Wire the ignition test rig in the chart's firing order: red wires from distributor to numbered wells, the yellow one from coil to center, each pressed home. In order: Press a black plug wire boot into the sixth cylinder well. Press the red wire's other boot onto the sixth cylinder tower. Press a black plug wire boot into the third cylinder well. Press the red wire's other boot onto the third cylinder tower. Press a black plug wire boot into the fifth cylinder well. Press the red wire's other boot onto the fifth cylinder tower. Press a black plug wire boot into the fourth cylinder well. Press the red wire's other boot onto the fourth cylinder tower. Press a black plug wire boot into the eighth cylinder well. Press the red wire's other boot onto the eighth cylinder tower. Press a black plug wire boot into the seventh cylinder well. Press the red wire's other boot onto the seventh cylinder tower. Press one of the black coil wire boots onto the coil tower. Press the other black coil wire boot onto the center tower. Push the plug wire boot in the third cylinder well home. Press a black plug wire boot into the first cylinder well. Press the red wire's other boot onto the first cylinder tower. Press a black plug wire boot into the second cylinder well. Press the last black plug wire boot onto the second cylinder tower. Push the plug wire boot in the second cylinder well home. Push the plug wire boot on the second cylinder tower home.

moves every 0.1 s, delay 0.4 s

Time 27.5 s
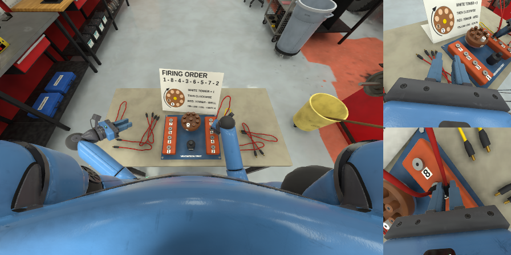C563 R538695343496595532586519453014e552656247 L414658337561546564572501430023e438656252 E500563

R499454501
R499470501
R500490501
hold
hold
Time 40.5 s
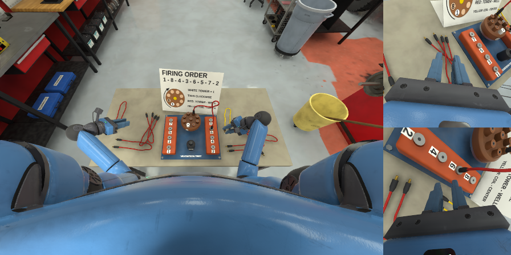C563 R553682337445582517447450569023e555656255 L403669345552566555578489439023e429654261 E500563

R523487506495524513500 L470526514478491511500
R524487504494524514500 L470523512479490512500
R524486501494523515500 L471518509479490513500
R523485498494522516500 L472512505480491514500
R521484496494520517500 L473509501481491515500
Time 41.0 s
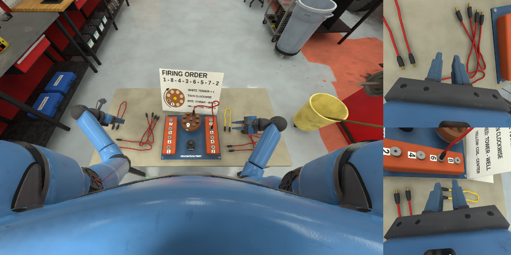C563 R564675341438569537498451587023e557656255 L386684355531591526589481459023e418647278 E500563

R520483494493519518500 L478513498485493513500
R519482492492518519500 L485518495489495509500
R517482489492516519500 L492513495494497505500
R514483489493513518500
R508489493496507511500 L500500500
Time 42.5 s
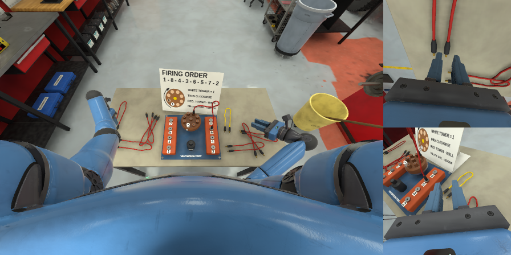C563 R585659335439544566573499568023e559656251 L366699358498598481599499487023e410630301 E500563

L499509498
R500499499 L499506499
L500503499
hold
L500501500
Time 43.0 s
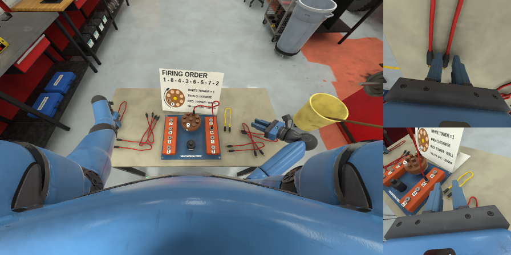C563 R585659335439544566573499568023e559656251 L366710359500598482600499493023e407626304 E500563

hold
L500501499500500500477
hold
hold
hold
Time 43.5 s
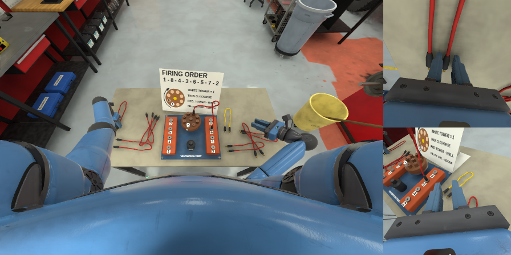C563 R585659335439544566573499568023e558656252 L366712359499599483600499493024e406625305 E500563

hold
hold
L499494500
L498482500
L499466500
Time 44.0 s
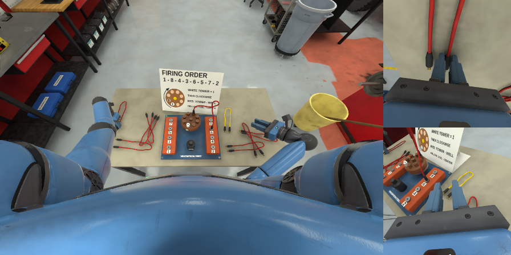C563 R585659335439544566573499568023e558656251 L366712359499599483600499493014e406625305 E500563

L501452500
L502458500
L502479500
hold
hold
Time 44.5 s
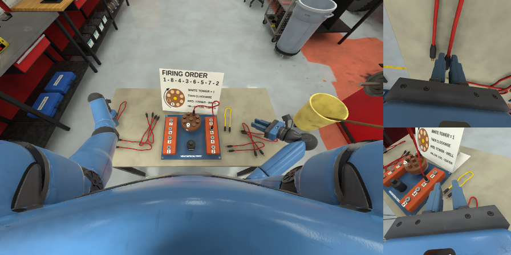C563 R585659335439544566573499568023e559656251 L366701359499599483600500493014e409629302 E500563

hold
hold
L505484503505502497500
L510469507511504493500
L515465509517505491500
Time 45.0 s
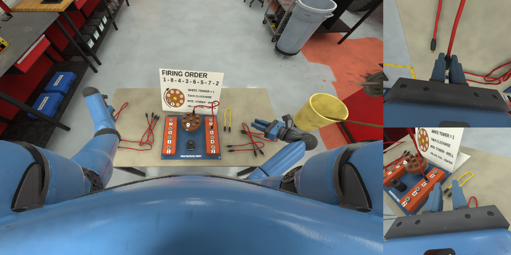C563 R585659335439544566573499568023e559656251 L366693359499598483600499493014e410631301 E500563

L519464510521507489500
L520461509522509490500
L520458508523509491500
L521455505523509492500
L522452502523508493500
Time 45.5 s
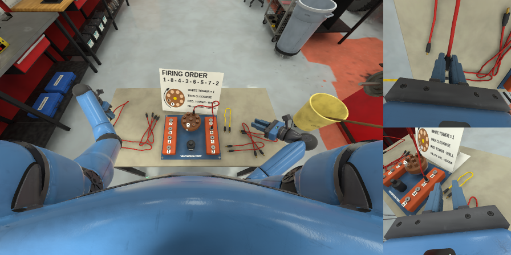C563 R585659335439544566573499568023e558656251 L371681362509600502599491486014e410634296 E500563

L524452500523508493500
L526455497523508493500
L533465492523509492500
L541478487522511491500
L547499484518512491500
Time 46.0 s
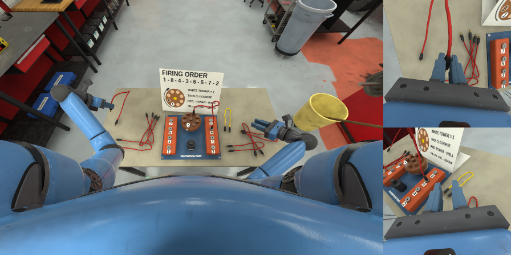C563 R585659335439544566573499568023e559656251 L383656365526588540593488465014e412641286 E500563

L549518482514513492500
L550529480512514493500
L548532478510514493500
L548533476509513493500
L548532475509513493500
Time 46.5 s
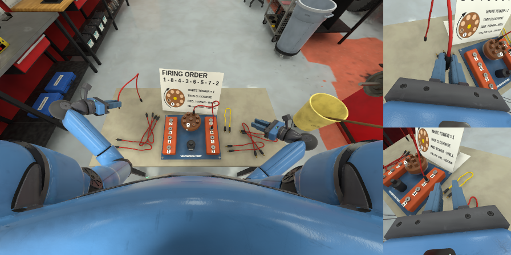C563 R585659335439544566573499568023e559656252 L404646358547563562583492444014e420649273 E500563

L549529474509514493500
L549527474508514492500
L549526474509514491500
L548525475509513491500
L545527479508511491500
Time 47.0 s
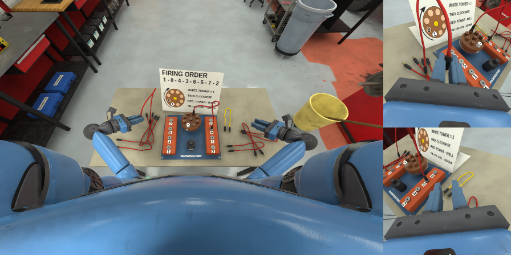C563 R585659335439544566573499568023e559656251 L431663345570543557565495424014e439656254 E500563

L541529485507509493500
L531528492504505496500
L520525497502502498500
L509515500
hold
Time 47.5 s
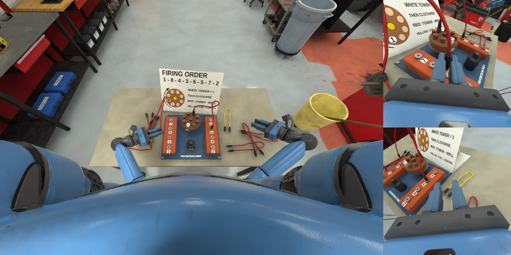C563 R585659335439544566573499568023e558656251 L457678332587522543545500410014e448656241 E500563

hold
hold
hold
hold
L500506500
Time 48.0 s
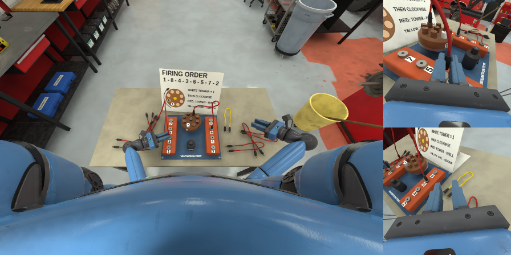C563 R585659335439544566573499568023e559656251 L464687331589518541542501409014e449656239 E500563

L501511501
L499509501
L496504500
L497503498
L499504497
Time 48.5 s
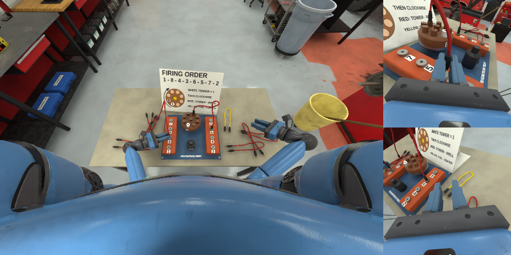C563 R585659335439544566573499568023e558656251 L464689331589518541542501409014e448656239 E500563

L502503499
L503503501
L502505501
L500507501
L500510501
